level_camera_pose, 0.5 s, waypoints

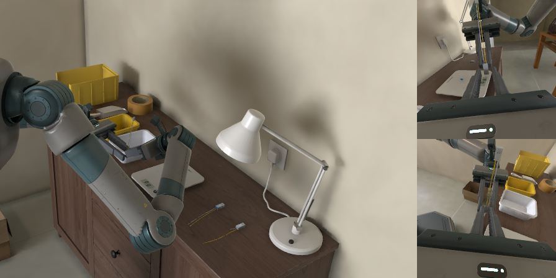R -188 980 1574, -66 55 52, 61 -1 79, 13. L -208 999 1590, 77 21 -60, -61 0 -79, 30. Camera 1114, 4 50 87, 100 -8 0
R453745644434555552561499579013 L448750647577521440439500421030

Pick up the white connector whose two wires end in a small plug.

R453745644434555552561500579000 L448749647577521440439500421000
